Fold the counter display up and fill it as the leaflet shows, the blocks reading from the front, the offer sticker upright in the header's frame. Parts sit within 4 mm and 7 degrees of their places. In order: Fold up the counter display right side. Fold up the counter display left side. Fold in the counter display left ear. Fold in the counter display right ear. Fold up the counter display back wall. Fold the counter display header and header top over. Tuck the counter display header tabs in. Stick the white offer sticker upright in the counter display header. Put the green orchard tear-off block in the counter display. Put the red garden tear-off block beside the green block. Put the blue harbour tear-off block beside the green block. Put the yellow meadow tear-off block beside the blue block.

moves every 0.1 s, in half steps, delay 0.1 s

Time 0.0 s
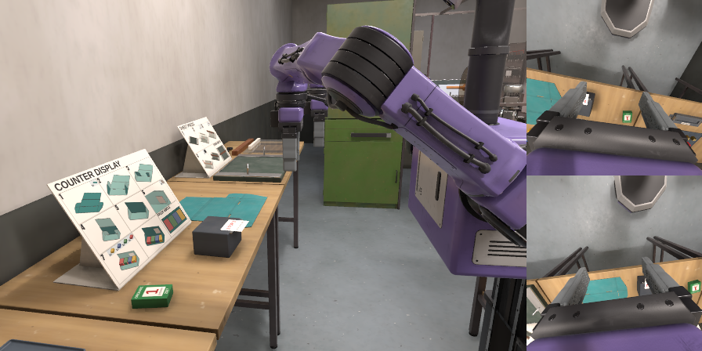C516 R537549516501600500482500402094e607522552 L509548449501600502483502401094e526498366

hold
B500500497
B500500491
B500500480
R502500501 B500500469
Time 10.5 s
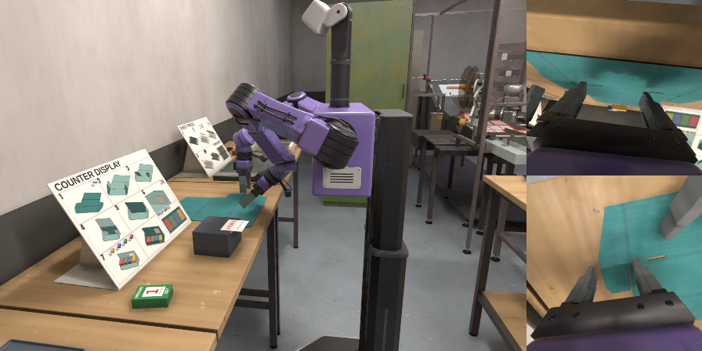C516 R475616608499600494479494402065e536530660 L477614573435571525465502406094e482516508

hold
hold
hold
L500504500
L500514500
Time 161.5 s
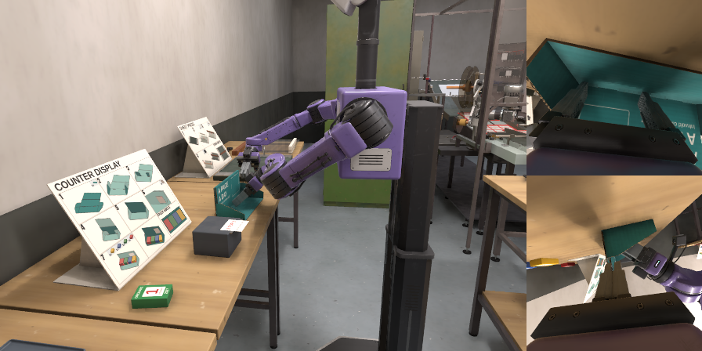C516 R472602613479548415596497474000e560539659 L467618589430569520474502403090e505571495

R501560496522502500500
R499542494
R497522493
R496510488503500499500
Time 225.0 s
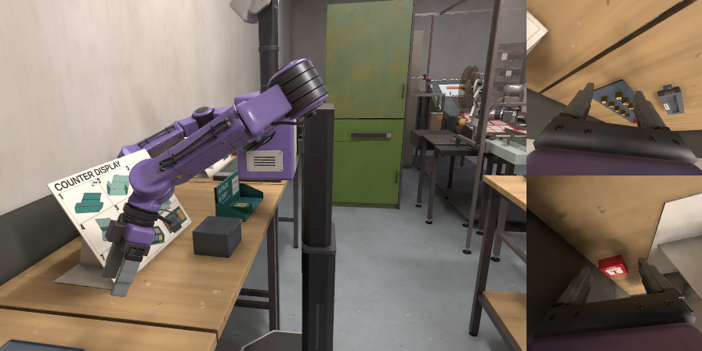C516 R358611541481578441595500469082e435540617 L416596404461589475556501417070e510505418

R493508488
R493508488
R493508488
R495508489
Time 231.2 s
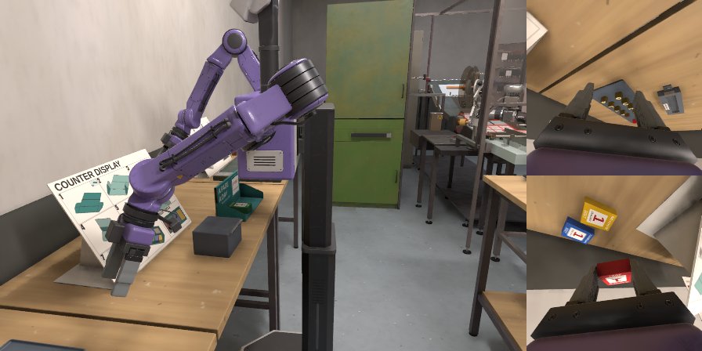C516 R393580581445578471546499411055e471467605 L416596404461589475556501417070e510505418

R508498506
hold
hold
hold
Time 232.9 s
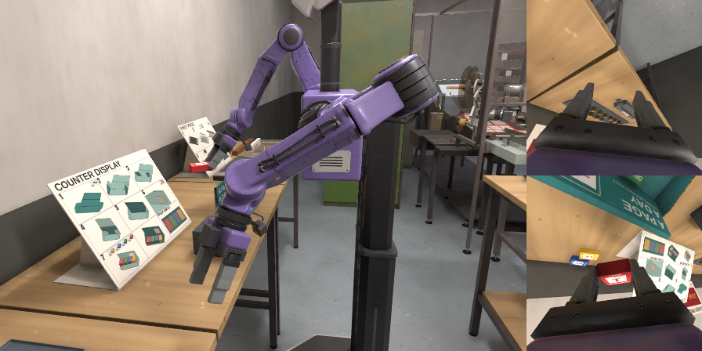C516 R445579574442578477537500407055e523466590 L465595395461589475556502417070e559505409

B480500500
hold
hold
hold
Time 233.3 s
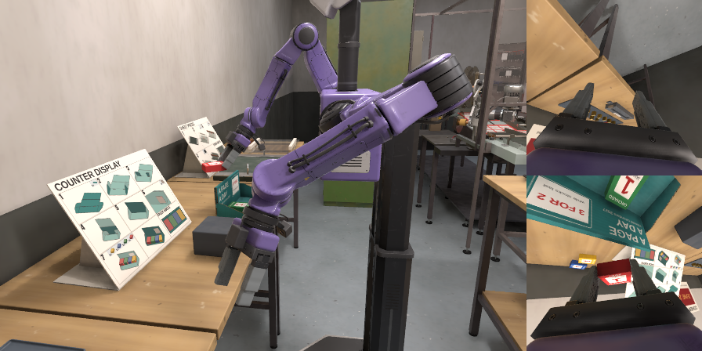C516 R455579573442578477537500407055e532466588 L475595393461589475556502417070e568505407

hold
hold
hold
hold
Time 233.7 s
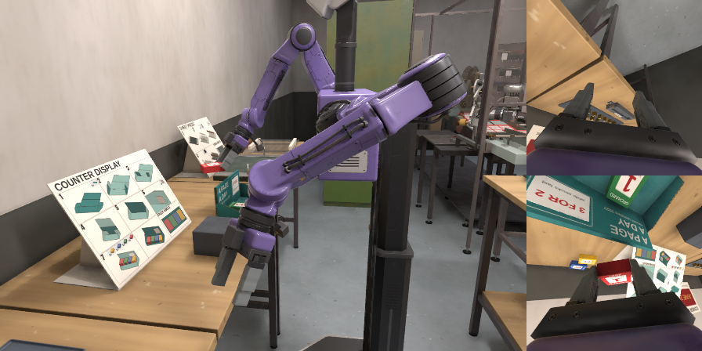C516 R454579573442578476538500407055e532466588 L474596394461589475556501417070e568505407

hold
hold
Re498500525
Re497502548
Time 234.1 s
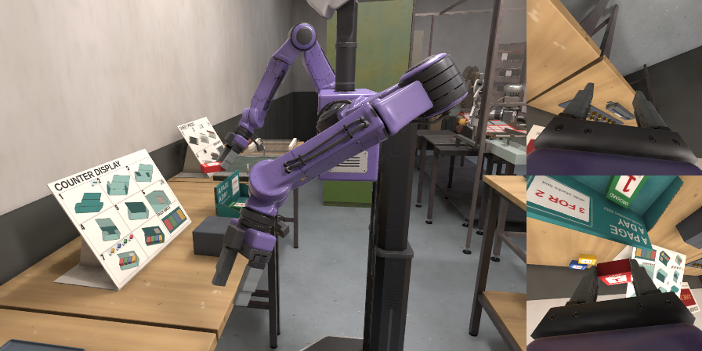C516 R454579573442578476538500407055e532466588 L474596394461589475556501417070e568505407

Re495504564
Re496506563
Re495506557
Re495508550
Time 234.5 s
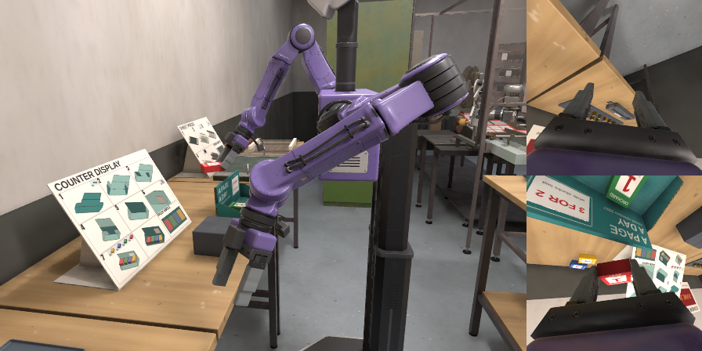C516 R454579573442578477537500407055e531466596 L474596394461589475556501417070e568505407

Re497508544
Re498508539
Re498510539
Re498510539
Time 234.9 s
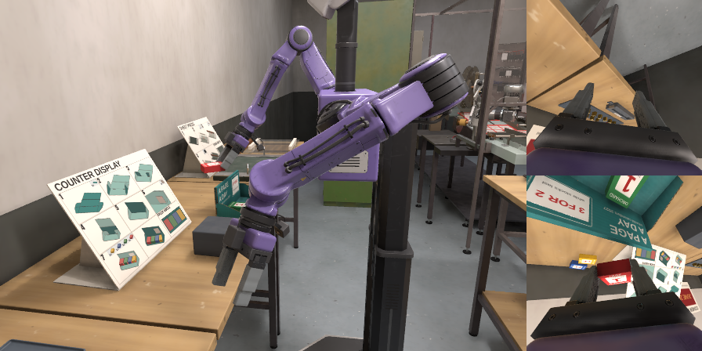C516 R454579573442578477537500407055e531467604 L474596394461589475556501417070e568505407

Re498512539
Re498512539
Re497514544
Re497518548
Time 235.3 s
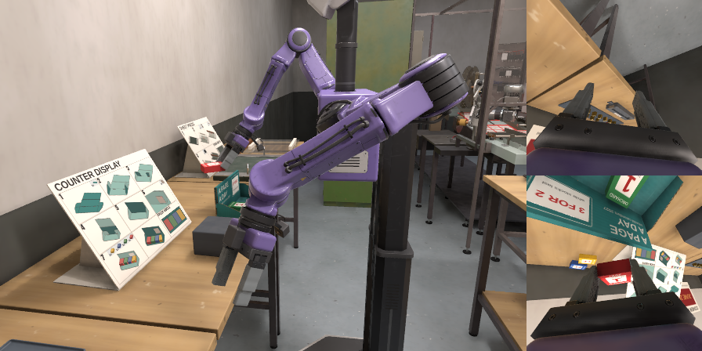C516 R454579573442578476537500407055e530469610 L474596394461589475556501417070e568505407

Re497522555
Re495530564
Re495540576
R504500498500502500500e496546577
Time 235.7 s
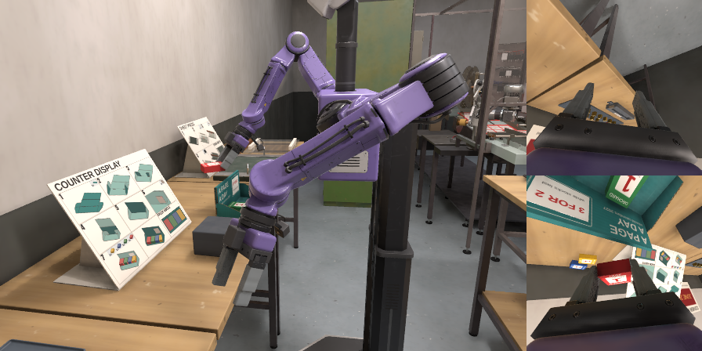C516 R454579573442578476537500407055e530472618 L474596394461589475556501417070e568505407

R515500488500506500500
R529500478500512500500
R543502464500518500500
R554504455500524500500
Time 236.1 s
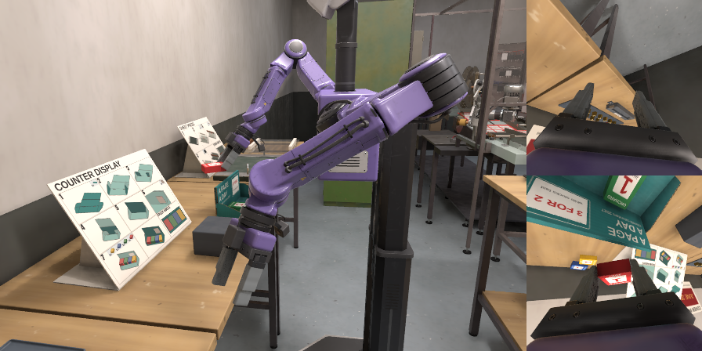C516 R455579572442578478535500406055e529478627 L474595394461589475556501417070e568505407

R561508449500530500500
R561510449500532500500e466496453
R560512451500534500500
R557516454500534500500
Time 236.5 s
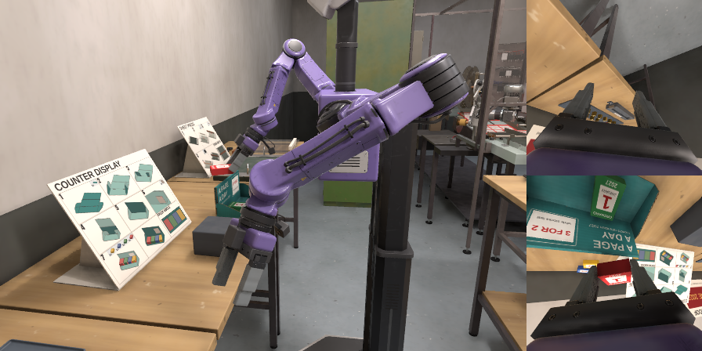C516 R464580564439578487520500402055e526478623 L474596394461589475556501417070e568505407

R553518456500534500500
R548522460499534502500
R543524464499534502500
R540528469500534500500
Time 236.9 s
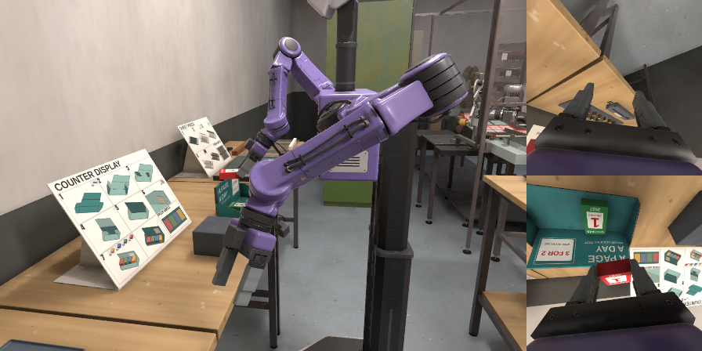C516 R473583557438578499501500400055e519477611 L474596394461589475556501417070e568505407

R533534472500530500500
R529544474500524500500
R526562476500518500500
R522580478500514500500
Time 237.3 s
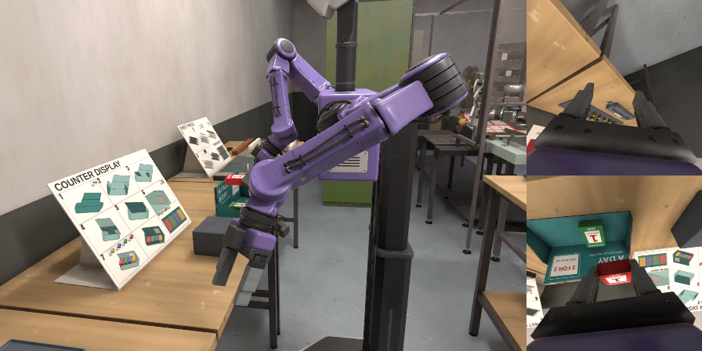C516 R479587553438578509485500401055e513480598 L474596394461589475556501417070e568505407

R518594483500512500500
R514594486500512500500e449576432
R509582489e455574453
R507564493498506499500
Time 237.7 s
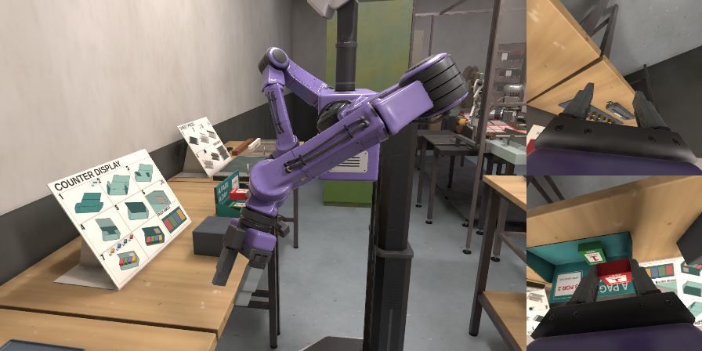C516 R482602549439578516475500403055e505489586 L474596394461589475556501417070e568505407

R504538498
hold
hold
hold
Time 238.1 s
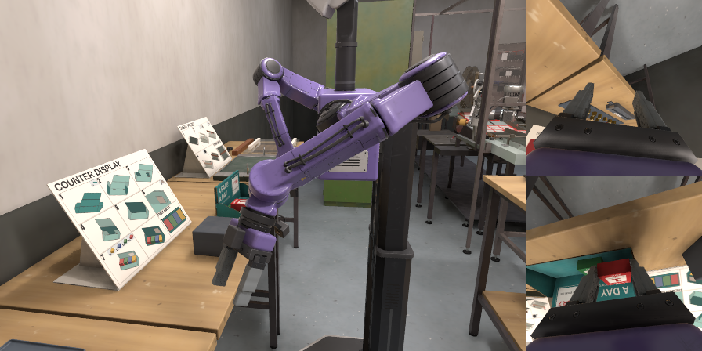C516 R483610548440578517473500404055e501497582 L474596394461589475556501417070e568504407

hold
R502502497
R503506495502502501500e496512495
R504508491
R504510491
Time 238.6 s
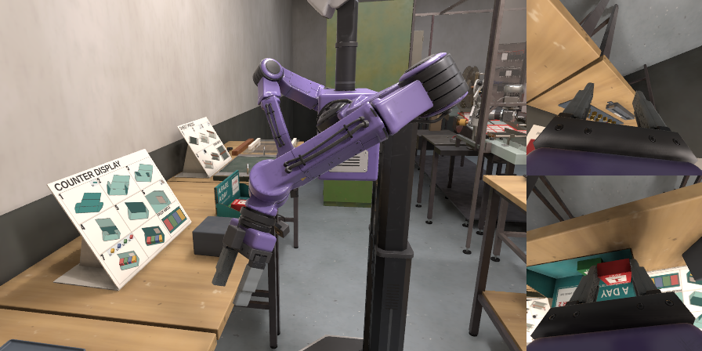C516 R483611548440578517473500404055e500497582 L474596394461589475556501417070e568505407

R503510492e491518499
R502512497
R503514499
R502514501e491518503
